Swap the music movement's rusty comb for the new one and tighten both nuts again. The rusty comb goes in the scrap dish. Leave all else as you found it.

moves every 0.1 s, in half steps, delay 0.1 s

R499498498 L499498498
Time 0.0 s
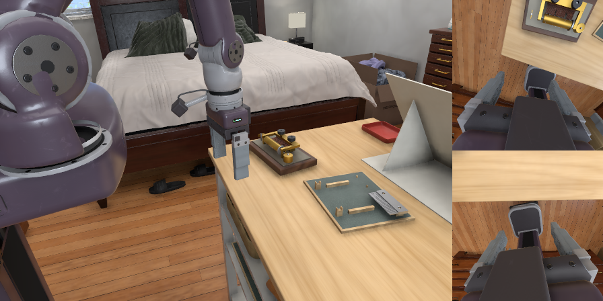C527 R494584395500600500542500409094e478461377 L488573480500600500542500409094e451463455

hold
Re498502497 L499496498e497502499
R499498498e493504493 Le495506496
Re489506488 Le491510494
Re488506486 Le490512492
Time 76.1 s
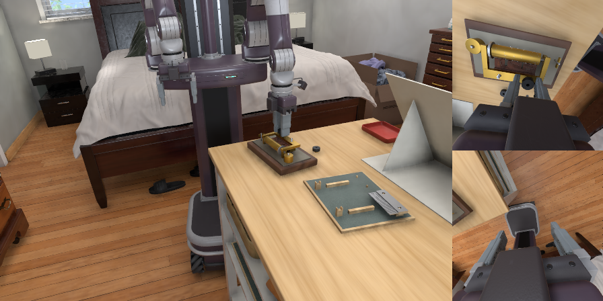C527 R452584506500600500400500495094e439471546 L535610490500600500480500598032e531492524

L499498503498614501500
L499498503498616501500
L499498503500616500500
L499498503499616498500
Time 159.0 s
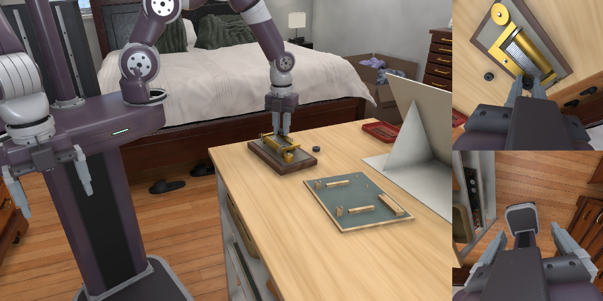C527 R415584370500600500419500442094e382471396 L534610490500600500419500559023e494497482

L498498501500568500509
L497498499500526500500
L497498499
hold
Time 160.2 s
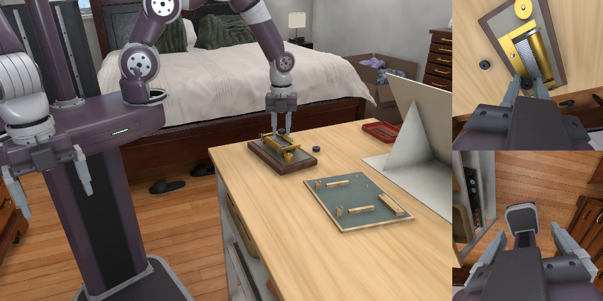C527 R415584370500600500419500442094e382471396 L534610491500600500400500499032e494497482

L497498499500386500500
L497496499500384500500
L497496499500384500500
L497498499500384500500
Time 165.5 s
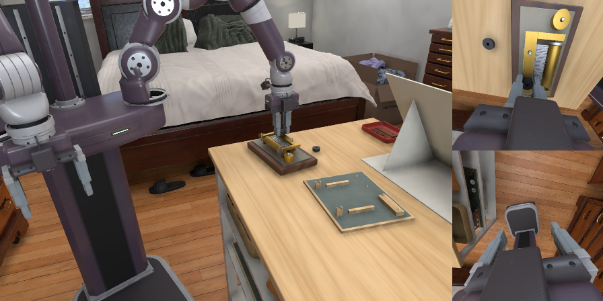C527 R415584370500600500419500442094e382471396 L535610490500600499402500479022e494496482

L495500503502614499500
L497500502502616499500
L497500502500616500500
L497500502500608500514
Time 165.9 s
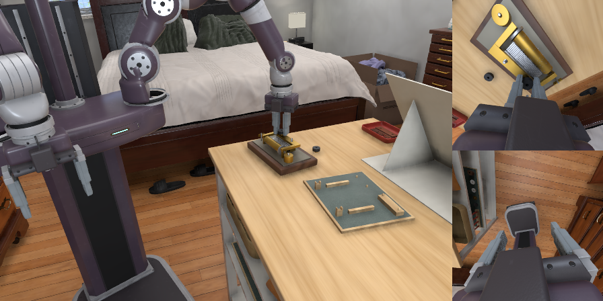C527 R415584370500600500419500442094e382471396 L534610490500600500426500567022e494497482

L497500502502570499510
hold
L498496501500504500500
hold
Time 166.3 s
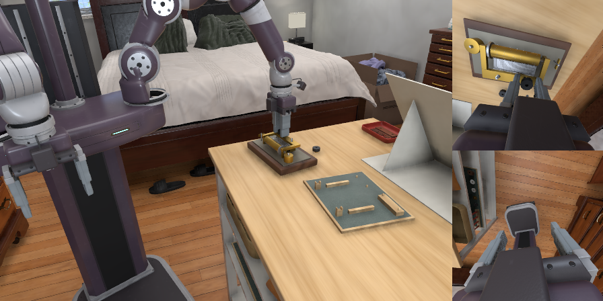C527 R415584370500600500419500441094e382471396 L534611491500600500459500591032e494497482

hold
hold
L499498498500456500500
L499498498500412500500
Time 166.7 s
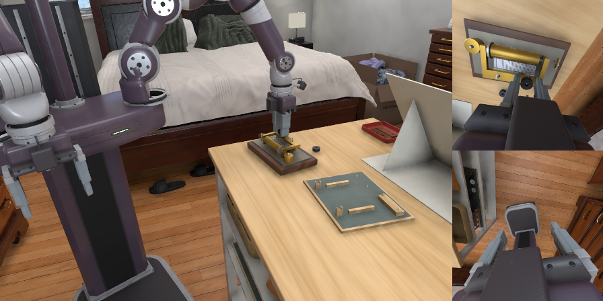C527 R415584370500600500419500442094e382471396 L534610491500600500459500591032e494497482

L499498498500394500500
L498498501502392499500
L498498501502392499500
L497498499500392500500
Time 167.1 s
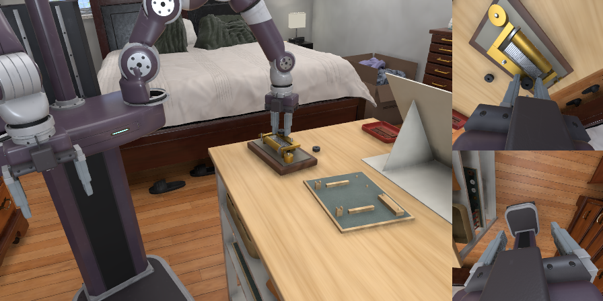C527 R415584370500600500419500442094e382471396 L534610491500600500406500535032e494497482

L497498499500392500500
L498498501500392500500
L499496498500392500500
L499496498500392500500
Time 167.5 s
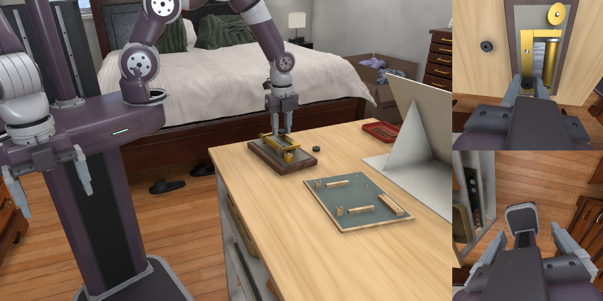C527 R415584370500600500419500442094e382471396 L534610491500600500405500468032e494497482

L497496499500392500500
L498498501500392500500
L498498501500392500500
L498498501500394500500
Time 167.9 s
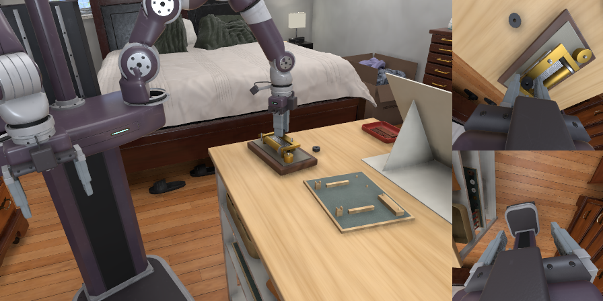C527 R415584370500600500419500442094e382471396 L534610490500600500455500411032e494497482

L497498499500392500500
L499498498500392500500
L499498498500392500500
L500498500502392499500
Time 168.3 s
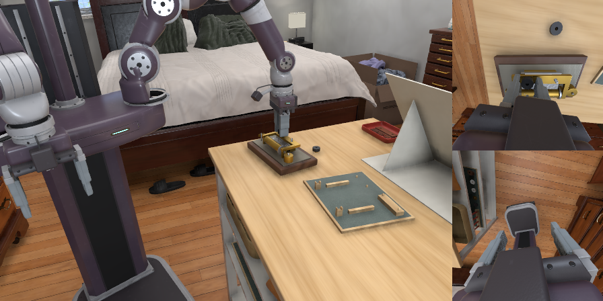C527 R415584370500600500419500442094e382471396 L535610490500600500540500408032e494497482

L498498501502392499500
L497496499499392498500
L497496499499394498500
L497498499500394500500
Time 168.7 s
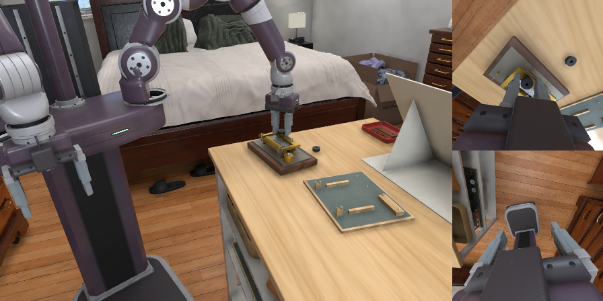C527 R415584370500600500419500442094e382471396 L535610490500600500589500454032e494497482

L497498499500392500500
L500498500500398500500
L498498501500436500500
L497498499500476500500
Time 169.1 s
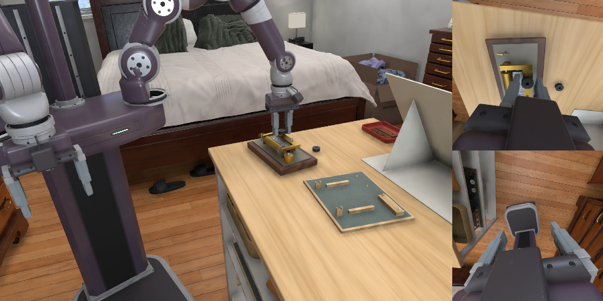C527 R415584370500600500419500442094e382471396 L535610490500600500596500528032e494497482

hold
L497496499500500500480
L498498501
hold
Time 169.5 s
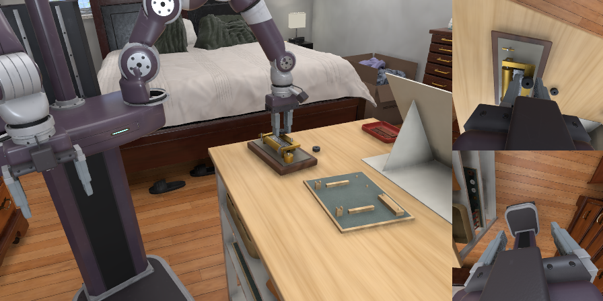C527 R415584370500600500419500442094e382471396 L535610490499600500592501538030e494497482

hold
L498498501499508498500
L498498501499542498500
L498498501502578499500
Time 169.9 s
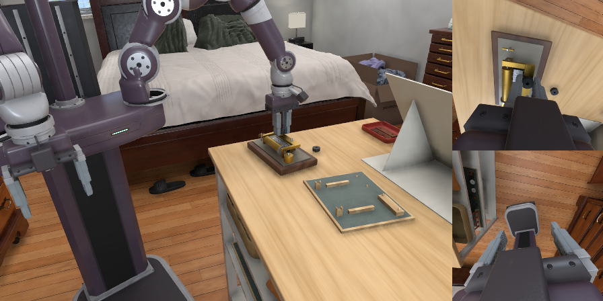C527 R415584370500600500419500442094e382471396 L535610490500600500594501534023e494497482

L498498501502598499500
L498498501500604500500
L498498501500604500500
L500498500500604500500
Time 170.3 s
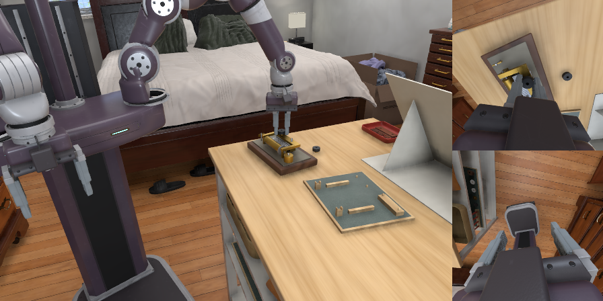C527 R415584370500600500419500442094e382471396 L534610490500600500594501465023e494497482

L500498500500604500500
L500500500499602498500
L500500500499602498500
L500500500500604500500
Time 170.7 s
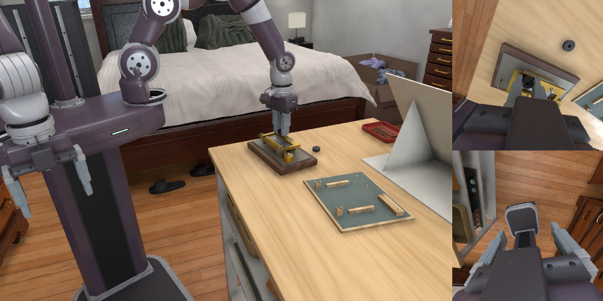C527 R415584370500600500419500442094e382471396 L534610490500600500553500416023e494497482

L500500500500604500500
L500500500500604500500
L502500499500602500500
L502500499500604500500
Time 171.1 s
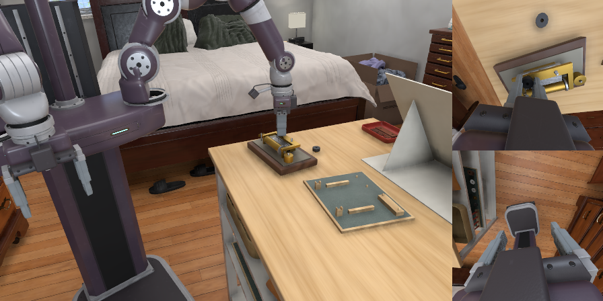C527 R415584370500600500419500442094e382471396 L534610491500600500473500404023e494497482

L502500499500604500500
L502500499500604500500
L501500497500606500500
L501500497500608500500
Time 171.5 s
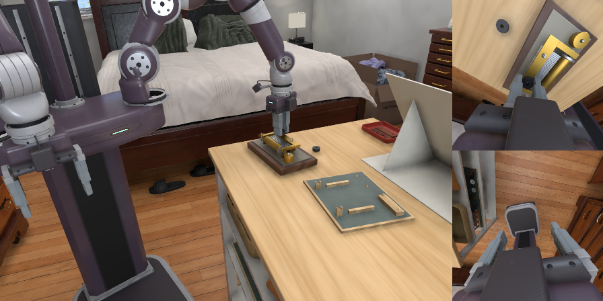C527 R415584370500600500419500442094e382471396 L534610491500600500421500439023e494497482

L499500498500610500500
L500500500499606498500
L500500500499602498500
L500500500499598498500
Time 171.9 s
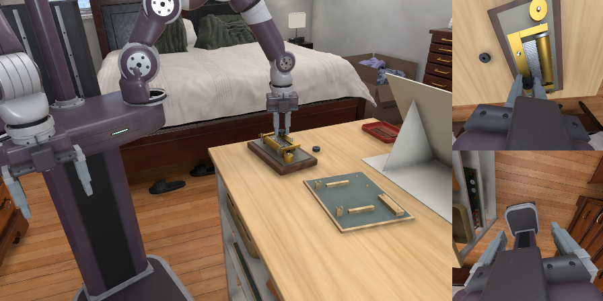C527 R415584370500600500419500442094e382471396 L534610490500600500401500511023e494497482

L500500500500592500500
L502500499502584499500
L502500499501574497500
L502500499499564498500
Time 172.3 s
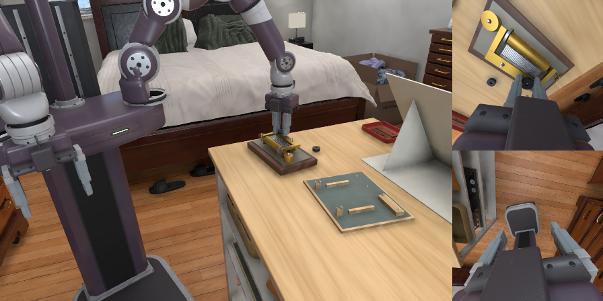C527 R415584370500600500419500442094e382471396 L534610490499600500427499568024e494497482

L502500499500550500500
L502500499500534500500
L499500498499518498500
hold
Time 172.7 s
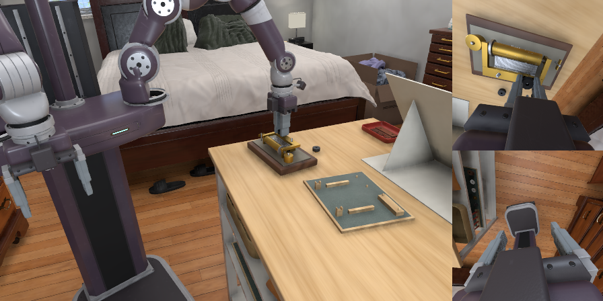C527 R415583370500600500419500442094e382471396 L535610491499600500456500590022e495497482

L499500498
L499500498500502500500
hold
hold
L499500498500500500514
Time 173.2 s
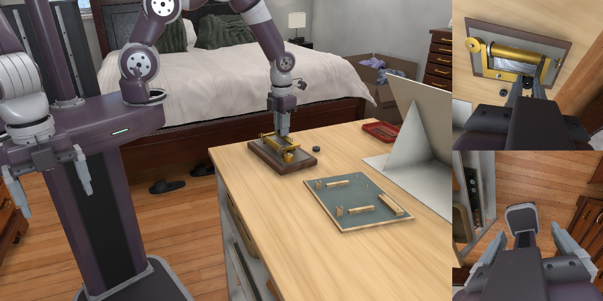C527 R415584370500600500419500442094e382471396 L535610491500600500458500591022e494497482

L499500498500500500511
hold
hold
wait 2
L497482499
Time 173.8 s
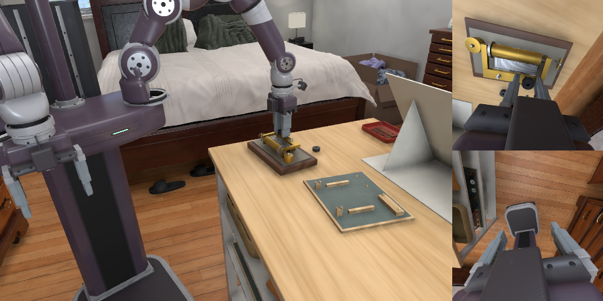C527 R415584370500600500419500442094e382471396 L535611490500600500459500591033e495497482

L500468500500498500504
L502464499500490500500
L502470499500478500500
L511478498500466500500
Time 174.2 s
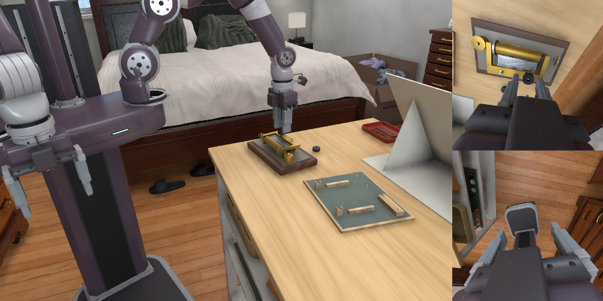C527 R415584370500600500419500442094e382471396 L535606490500600500456500590037e493494482

L518484498500458500500
L522490497500452500500
L524494496500448500500
L523498494500444500500
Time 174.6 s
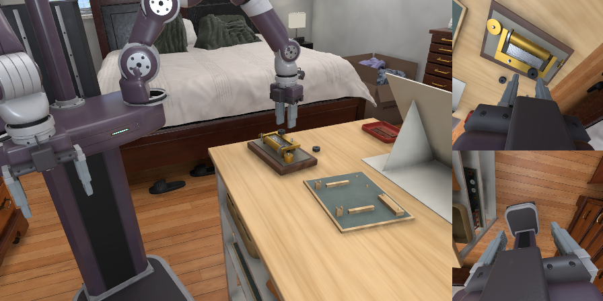C527 R415584370500600500419500441094e382471396 L539603490500600500432500574037e493493481

L523500494500440500500
L524502496500436500500
L522502497500434500500
L522504497501432497500
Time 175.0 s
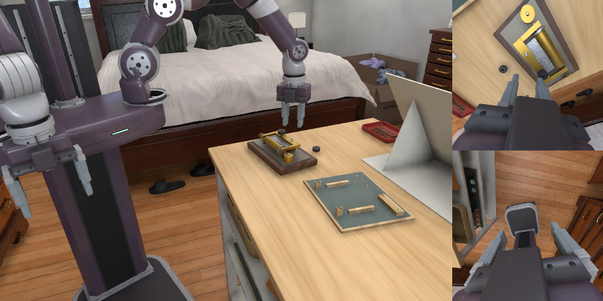C527 R415584370500600500419500442094e382471396 L544603489499600500408499538037e496496481

L524504496501428497500
L521506496500428500500
L521508496500428500500
L521508496500426500500
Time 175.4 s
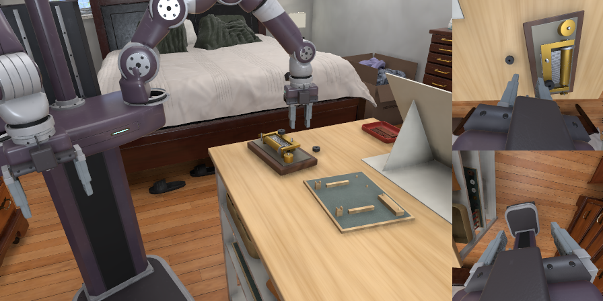C527 R415584370500600500419500442094e382471396 L549604488500600500401500488037e499500480

L521508496500426500500
L521510498501428497500
L521512498501430497500
L518512498500430500500
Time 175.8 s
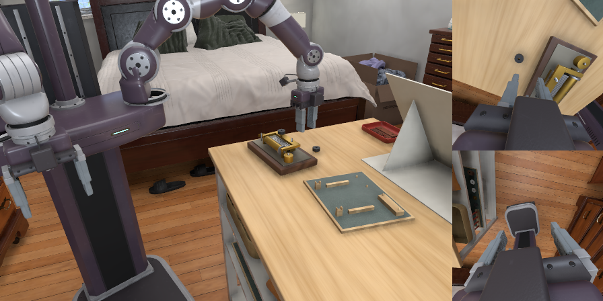C527 R415584370500600500419500442094e382471396 L554607487500600500424500435037e503505480

L518512498500432500500
L517514496499436498500
L517518496499440498500
L515518497500444500500
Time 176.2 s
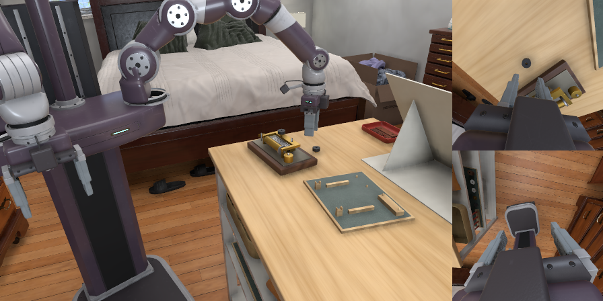C527 R415584370500600500419500442094e382471396 L558610487500600500458500409037e505509479

L513518498502448499500
L511520498502452499500
L506522498499458498500
L503520501499470498500
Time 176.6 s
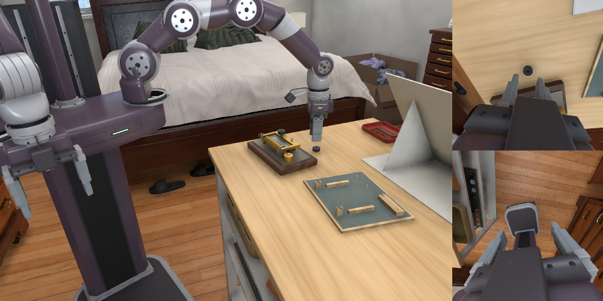C527 R415584370500600500419500442094e382471396 L561615486499600500495500400037e507514479

L501518502499480498500
L497512499500490500500
L497504499
L497500499
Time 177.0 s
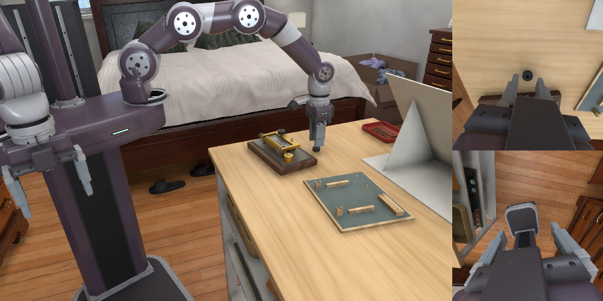C527 R415584370500600500419500442094e382471396 L562619486500600500512500401037e509518479

hold
hold
hold
L500510500
L501522502
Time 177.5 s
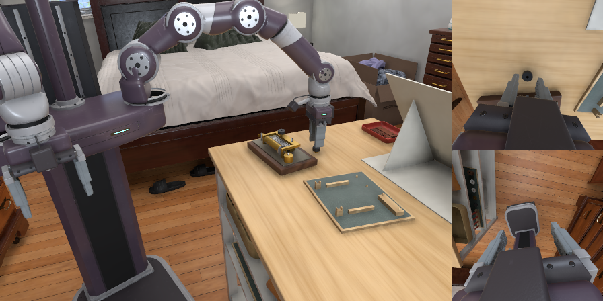C527 R415584370500600500419500442094e382471396 L562619486500600500512500401037e509518479

L498528501
L498522501
L497514499
L497506499
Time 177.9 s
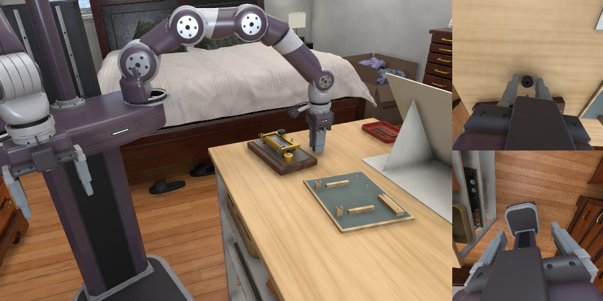C527 R415584370500600500419500442094e382471396 L563625486500600500512500401037e510523479

L496502501
hold
hold
L498498501500500500475
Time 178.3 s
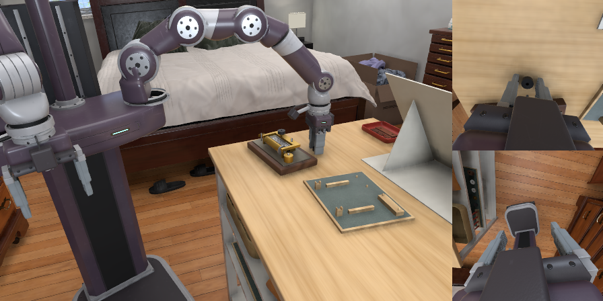C527 R415584370500600500419500442094e382471396 L562626486500600500512500401037e510523479

hold
hold
L497496499
hold
hold
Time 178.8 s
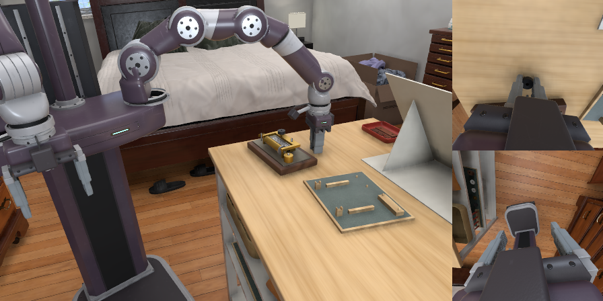C527 R415584370500600500419500442094e382471396 L562626486500600500512500401022e510523479

hold
L497486499
L497474499
L497470499
L500476500
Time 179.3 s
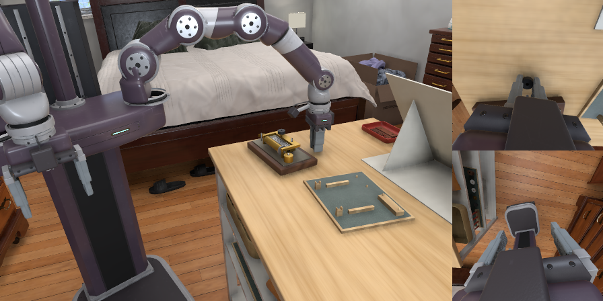C527 R415584370500600500419500442094e382471396 L562624486500600500512500401022e510521479

L500486500
hold
hold
hold
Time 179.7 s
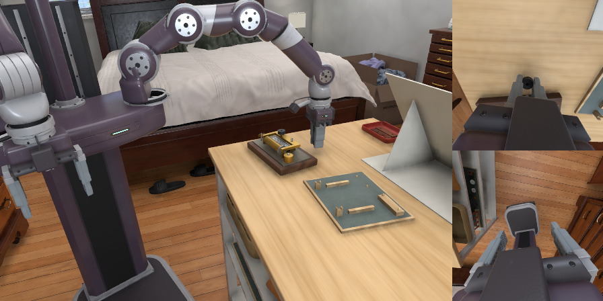C527 R415584370500600500419500442094e382471396 L563621486499600500512500401022e509519479

L496488501500484500500
L493478500500466500500
L489474498500454500500
L485476496500450500500
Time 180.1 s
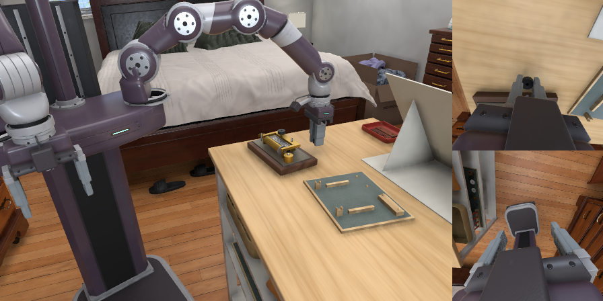C527 R415584370500600500419500442094e382471396 L562618486500600500532500405022e508516479

L484478494500444500500
L484478494500438500500
L481480493500434500500
L481480493500430500500
